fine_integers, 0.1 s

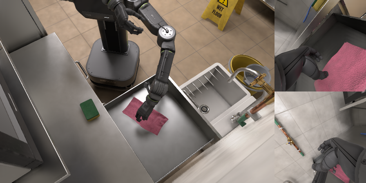R 450 321 499, 0 91 -42, 100 0 0, 44, tips 12 11 105, 20 68 106, 5 67 106, -8 34 56, -18 33 50. L 672 378 71, 10 6 -99, -82 57 -5, 40, tips 13 -14 104, 20 -66 105, 5 -66 105, -8 -34 56, -18 -33 50. Camera 1042 416 1141, -42 -8 -90, -18 98 0
44991,32123,49914,-15214,-15175,-9784,4363,1238,1117,10453,2001,6754,10556,489,6726,10555,-802,3381,5575,-1774,3270,4984,67173,37800,7118,-14012,26847,81,3952,1281,-1352,10434,1992,-6559,10519,547,-6569,10533,-831,-3375,5578,-1816,-3252,5043

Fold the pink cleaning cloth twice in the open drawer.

45012,32135,49893,-15214,-15176,-9785,4363,1245,1102,10454,1999,6771,10557,485,6730,10552,-804,3386,5589,-1752,3271,4985,67125,37794,7091,-14484,26613,104,3645,1276,-1476,10443,1992,-6459,10519,547,-6469,10533,-835,-3400,5615,-1787,-3198,4997
